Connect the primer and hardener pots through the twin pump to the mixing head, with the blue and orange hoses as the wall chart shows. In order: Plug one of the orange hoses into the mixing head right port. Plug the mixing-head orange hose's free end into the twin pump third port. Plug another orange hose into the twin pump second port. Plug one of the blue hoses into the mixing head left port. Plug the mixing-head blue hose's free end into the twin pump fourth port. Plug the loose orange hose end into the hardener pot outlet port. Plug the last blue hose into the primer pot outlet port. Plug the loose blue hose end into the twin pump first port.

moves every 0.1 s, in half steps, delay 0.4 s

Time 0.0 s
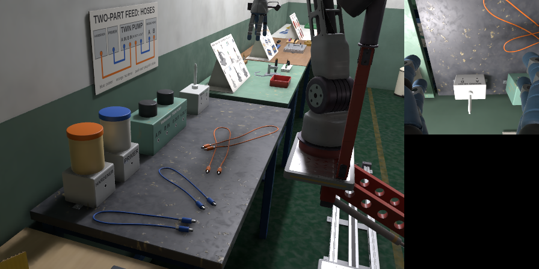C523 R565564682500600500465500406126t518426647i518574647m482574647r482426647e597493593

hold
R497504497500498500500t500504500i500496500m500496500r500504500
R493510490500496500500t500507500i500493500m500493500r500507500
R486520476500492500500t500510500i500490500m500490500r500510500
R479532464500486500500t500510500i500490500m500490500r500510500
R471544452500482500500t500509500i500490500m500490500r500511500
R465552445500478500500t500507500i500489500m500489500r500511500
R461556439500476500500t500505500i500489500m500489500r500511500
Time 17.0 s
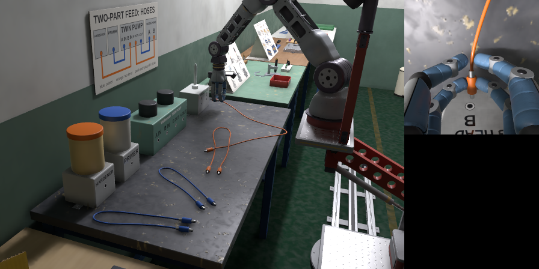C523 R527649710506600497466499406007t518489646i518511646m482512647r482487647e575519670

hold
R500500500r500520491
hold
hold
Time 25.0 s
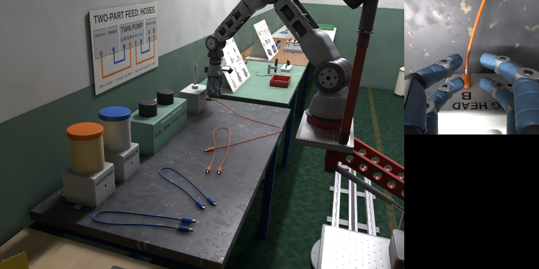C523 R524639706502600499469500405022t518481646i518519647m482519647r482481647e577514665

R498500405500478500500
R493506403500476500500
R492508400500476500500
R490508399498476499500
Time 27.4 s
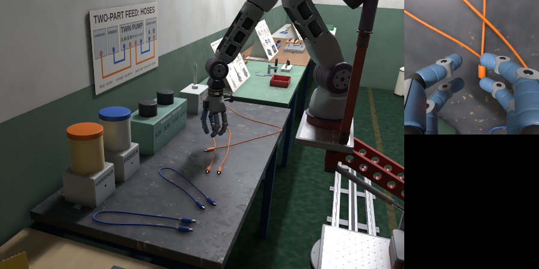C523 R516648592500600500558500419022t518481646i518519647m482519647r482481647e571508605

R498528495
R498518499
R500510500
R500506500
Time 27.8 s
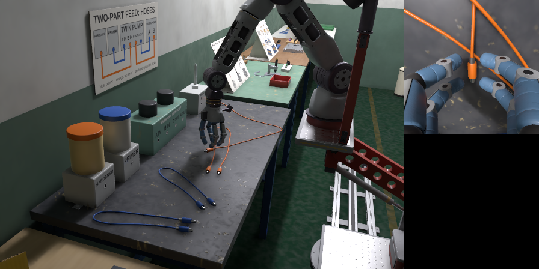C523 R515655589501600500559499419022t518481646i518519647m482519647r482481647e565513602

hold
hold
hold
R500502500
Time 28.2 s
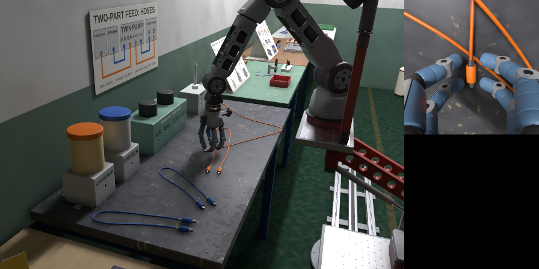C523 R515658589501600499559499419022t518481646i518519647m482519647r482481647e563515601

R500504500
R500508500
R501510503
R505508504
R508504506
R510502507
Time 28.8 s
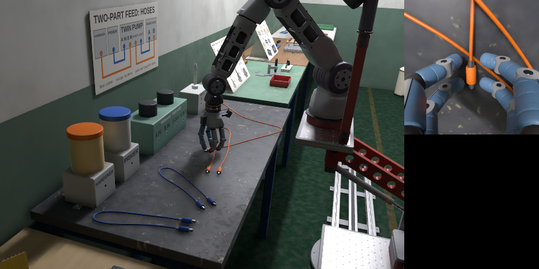C523 R515659588501600499559499419022t518481646i518519647m482519647r482481647e563516601

R509502509r500499500
R508502506
R507502503
hold
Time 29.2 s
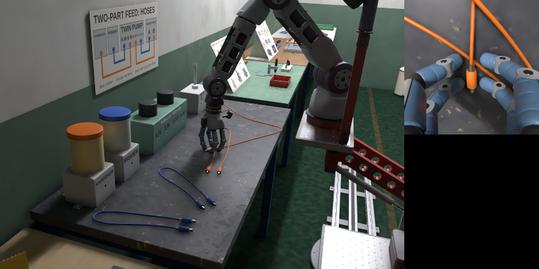C523 R516660590500600499559499419021t518481646i518519647m482519647r482482646e562516602

Rr500499500
hold
Ri500501500
Rt500501500i500499500m500498500r500500501
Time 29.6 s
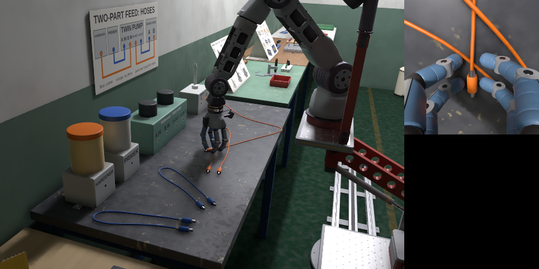C523 R518660590500600499559499419021t518481646i518519646m482519647r482481646e563515602

Rt500504500i500495500m500495500r500504500
hold
Rt500504500i500495500m500495500r500505500
Rt500504500i500496500m500496500r500504500
Rt500501500i500499500m500498500r500501500
Rt500510496i500485494m500484494r500515494
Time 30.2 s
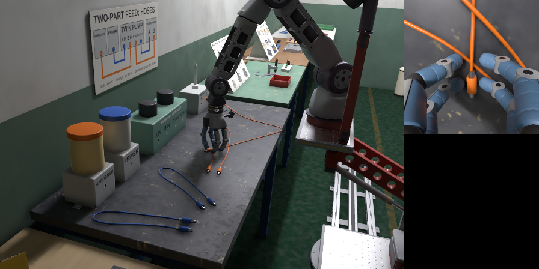C523 R518660590500600499559499419017t518483646i518517647m482516647r482482646e563515602

Rt500518491i500474486m500472485r500527486
Rt500520490i500472484m500469483r500530484
Rt500514493i500480489m500475487r500525488
Rt500511495i500483492m500478490r500521491
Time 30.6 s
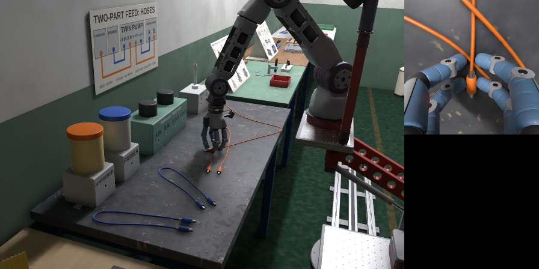C523 R518660590500600499559499419010t518487646i518512646m482514647r482485647e563515602

hold
Rm500479490
hold
R499498502t500511495i500484492r500520491
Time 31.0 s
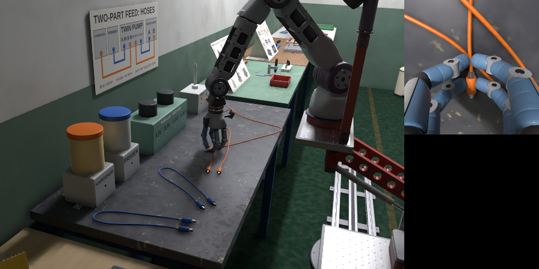C523 R518660590501600499559499419001t518490645i518507645m482512646r482487646e563515602

R499494502t500510496i500485493m500480491
R500488500m500481491r500519492
R500482500500502500500t500509496i500487494m500482492r500518493
R498480505500506500500r500517493
R495478511500512500500t500508496i500488494m500484493r500516493
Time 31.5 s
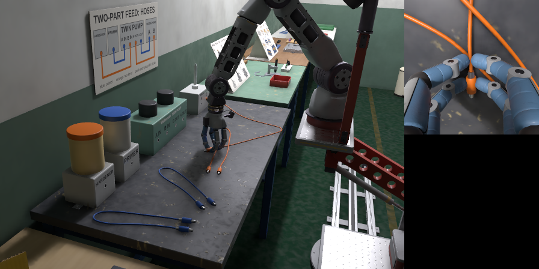C523 R518660591501600499559499419001t518490645i518507645m482512646r482487646e563515602

R489480519500522500500t500507497i500489495r500516494
R485480524500530500500m500485494r500515494
R482484531500534500500i500490495
R482484531500536500500m500486494
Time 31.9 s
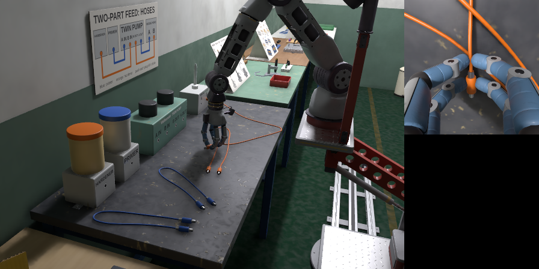C523 R517655592500600499554499416001t518490645i518508645m482512646r482486646e565513604

R478486534500538500500t500506498i500490496r500514495
R479486532500540500500i500491496
R478488534500540500500m500486495r500513495
R477488536502540501500m500487495
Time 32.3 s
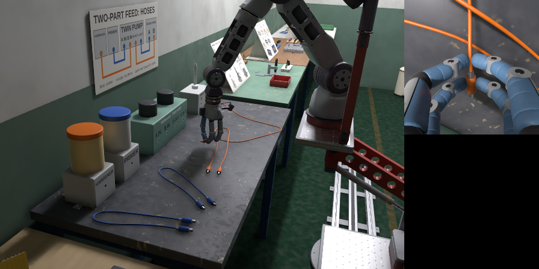C523 R513652598500600499531499405001t518490645i518508645m482512646r482486646e566511607

R473492536501538498500t500505498i500493497m500488496r500512496
R472496538501538498500t500504498i500494497m500489496r500510496
R465502539501538498500t500503499i500495498m500490497r500509497
R466502537501536498500t500502499i500496498m500491497r500508497
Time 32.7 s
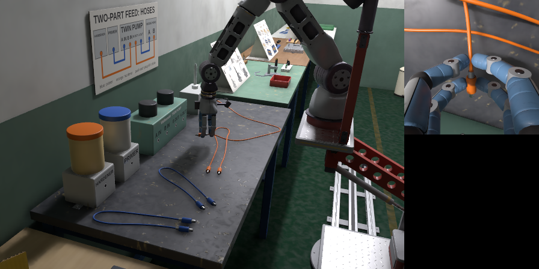C523 R509649605500600499503499400001t518490646i518508645m482512647r482486647e566511612

R464504532501530498500i500496499m500492497
R466502527500524500500i500497499r500507498
R466502522500516500500t500501499m500493497
R469500517500510500500i500498499r500506498
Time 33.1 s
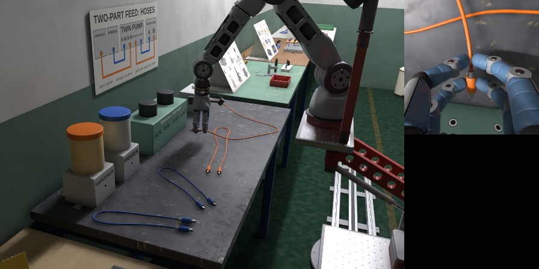C523 R502649613501600499477500403002t518490646i518508645m482513647r482486647e562514616

R471498511t500501500m500494498
R477500507500504500500t500503499i500497499m500492497r500508497
R484500506t500505499i500494498m500489496r500511496
R489500504t500504499i500495498m500490496r500510497
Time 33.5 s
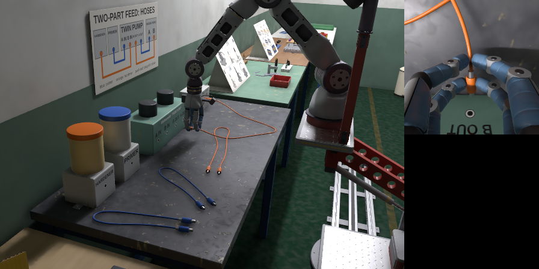C523 R496650617502600499468500405002t518490646i518508645m482512647r482486647e559517619

Rt500503499i500496498m500491496r500509497
Rt500502499i500497499m500492497r500507498
Rt500501499i500498499m500493498r500506498
R498500499i500499500m500494499r500505499
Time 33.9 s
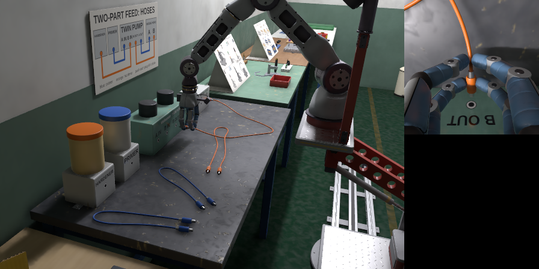C523 R492650618502600499466500406002t518490646i518508646m482512647r482486647e557519619

Rt501500500m500495499r500504499
R497500501501500503500i500500501m500495498
R497498503500500504500m500496498
R495498502502500505500r500504499
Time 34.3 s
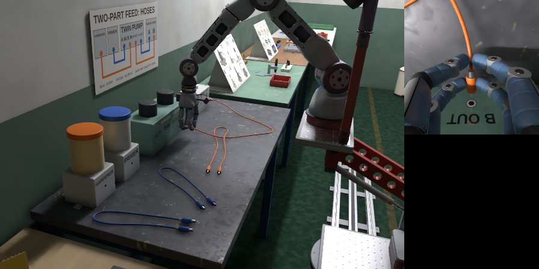C523 R492650618502600499466500406002t518490646i518508646m482513648r482486647e557519619

R492498503502500505500t499500500
R492498503502500505500
R491498505
R491500505i500500499
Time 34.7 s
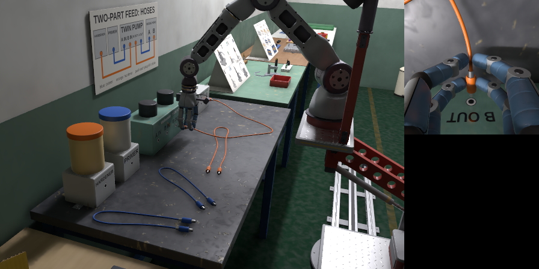C523 R491649618499600500466499406003t519490646i518509647m482513648r482486647e557519619

R491500505t500499501i500503500m500499499r500504499
R492500503m500498499
Rr500505498
Rr500505498
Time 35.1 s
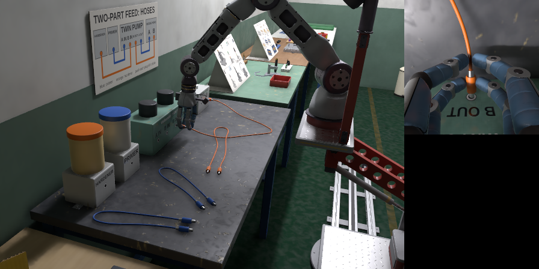C523 R489649619497600500466499406003t518490646i518508647m482513647r482485648e557519619

Rm500497499r500505498
R498500499r500505498
Rr500506498
Rm500496499
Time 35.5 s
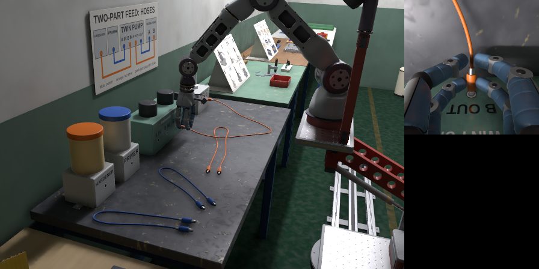C523 R488649620497600500466499406007t518489647i518511647m482513647r482486647e557519620

Rm500496498r500506498
R499500502r500506498
R497500503m500495498
R494498504r500507498
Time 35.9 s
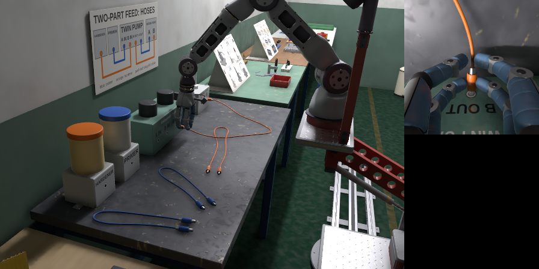C523 R488649619497600500466499406007t518488647i518511647m482513647r482487647e557519620

R492498503
R492500503m500495499r500506498
R490502502m500496499
R490500502r500504498
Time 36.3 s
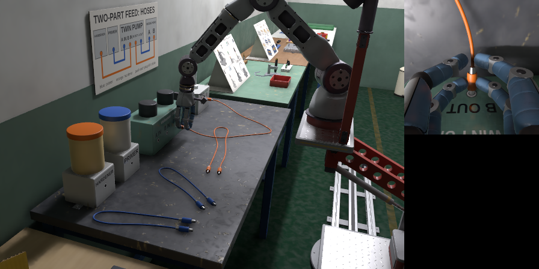C523 R488649620497600500466499406007t518488647i518511647m482512647r482488647e556519620

R490500502
R490502502
R492502503r500503499
Rm500500499r500500501
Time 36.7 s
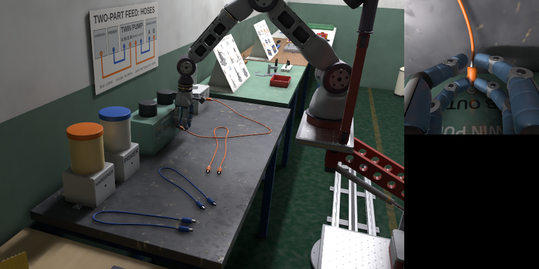C523 R486649620497600500466499406007t518488647i518511647m482511646r482490646e556520620

R497498501m500502501r500497502
Rm500503501r500496502
Rr500496501
Rm500503501
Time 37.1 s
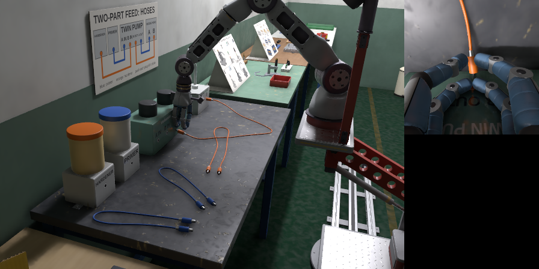C523 R485649621497600500466499406007t518488647i518511647m482508646r482493645e555521620

R500500500t500499500i500501500m500503501r500496501
R503502499500498500500t500496500i500504500m500507501r500492500
R507502499500494500500t500493500i500507500m500510500r500489500
R512504497499490497500m500507500r500489500
R520506494499488497500m500503500r500497500
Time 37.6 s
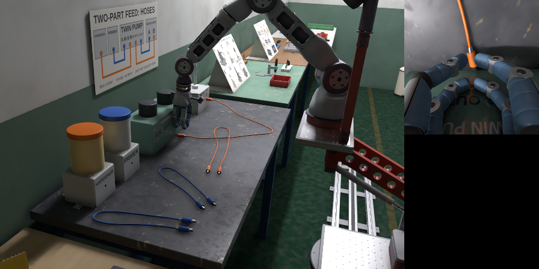C523 R485649621497600500466499406007t518488647i518511647m482511646r482489647e555521620

R527512493499484497500r500501500
R529514493499482497500m500499500
R524520495499484497500r500502500
R519522496499488497500
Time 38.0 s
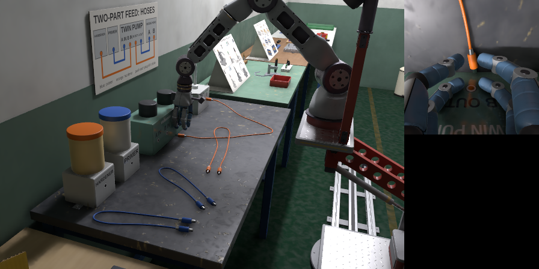C523 R487650620498600500472499404020t518482647i518518647m482519647r482478647e556520620

R514524498
R510524498
R503522499
R501520498
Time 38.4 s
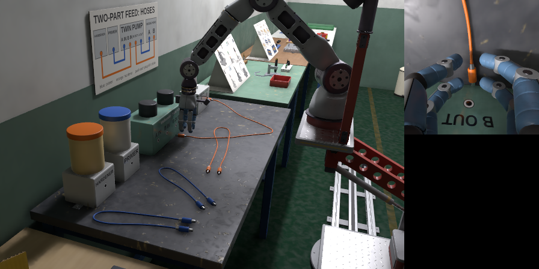C523 R492653619499600499482499402021t518481647i518518647m482519647r482481647e556520620

R500518500
R500514500
R499508502
R499504502
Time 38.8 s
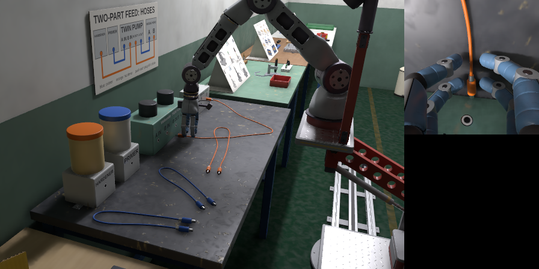C523 R493658619500600499483499401021t518481647i518518647m482519647r482481647e554522620

hold
hold
Rt500504500i500496500m500496500r500504500
Rt500506500i500495500m500494500r500505500
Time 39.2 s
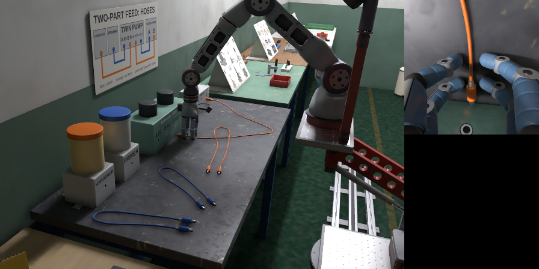C523 R493660619500600499483499401020t518482647i518518647m482519647r482482647e553524620

Ri500495500r500505500
Rt500506500i500494500m500494500r500505500
Rt500505500i500494500m500494500r500505500
Rt500505500i500494500m500494500r500505500
Rt500506500i500494500m500499500r500501500
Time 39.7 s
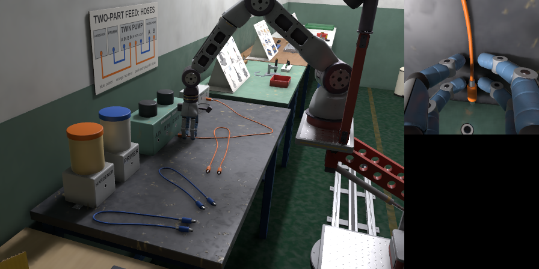C523 R493660619500600499483499401011t518487647i518514647m482514647r482486647e553524620

R500504500t500506499i500494499
Rt500507499i500493499m500500499r500500499
Rt500503499i500497499m500497499r500503499
Rt500512494i500483492m500483493r500516493
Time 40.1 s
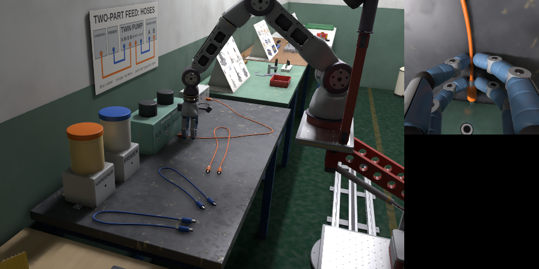C523 R493660619499600499483499401002t518492647i518509647m482511648r482488647e553523620

Rt500521488i500470482m500470484r500529485
Rt500528483i500461474m500463476r500537477
hold
hold
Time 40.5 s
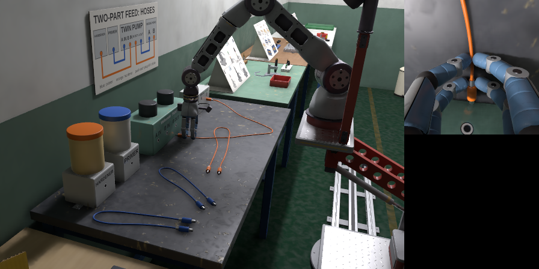C523 R493660619500600499483499401000t518493648i518509648m482510647r482490646e553524620

Ri500465476r500534478
hold
R501500498
R503498499501502498500
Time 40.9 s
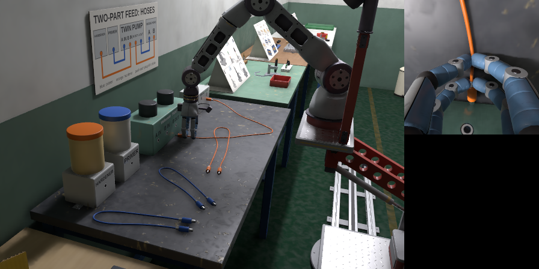C523 R493660619500600499483499401000t518495647i518506647m482508646r482491646e553524620

R505494498501504498500
R507488499500506500500t501520489i500472484m500473485r500526486
R508486497500506500500t501517490i500476486m500477487r500523488
R508488497500506500500t501513494i500482491m500483492r500517493
R505490498500506500500t501511494i500484492m500484493r500515493
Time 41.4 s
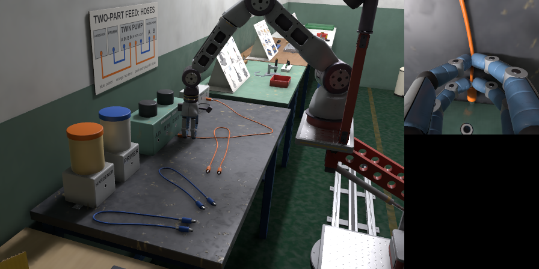C523 R494659619500600500482500402000t518495647i518506647m482508646r482491646e553523619

R503492499t501512494i500482491m500483492r500517492
R501496498t501513493i500481490m500481491r500518491
Rm500482492r500517492
hold
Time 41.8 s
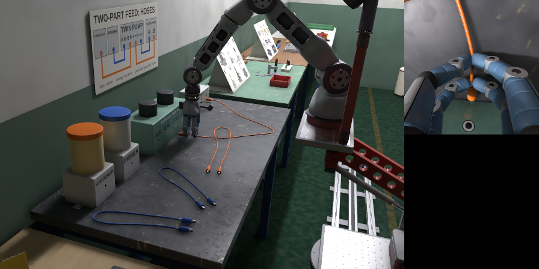C523 R495657618500600499478499402000t518495647i518507647m482509646r482490647e555521619

hold
R500498500500502500500m500482491
R500494500
R500490500501504503500
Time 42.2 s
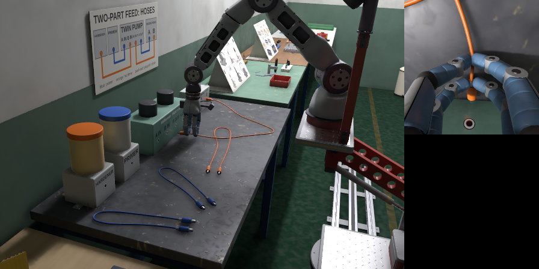C523 R495656618500600499477499403000t518494647i518507647m482509647r482490646e556520619

R501486498502506505500
R500482496502508505500
R500478496502510505500t501513494i500482491
R499478497502510505500
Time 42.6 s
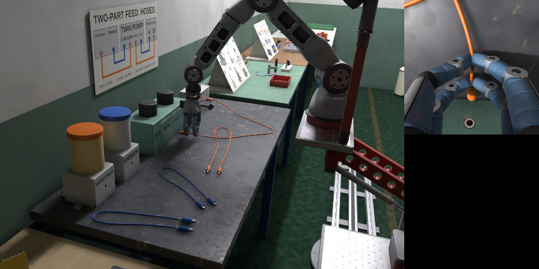C523 R495655618499600500475499403000t518494647i518507647m482509647r482490647e556520619

R499482497500508504500
R499488497500506504500
hold
R500496500
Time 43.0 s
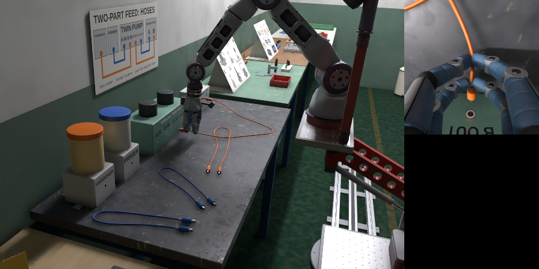C523 R495652617496600501470500405000t518494647i518507647m482509647r482490647e559516618

hold
hold
hold
R498500499
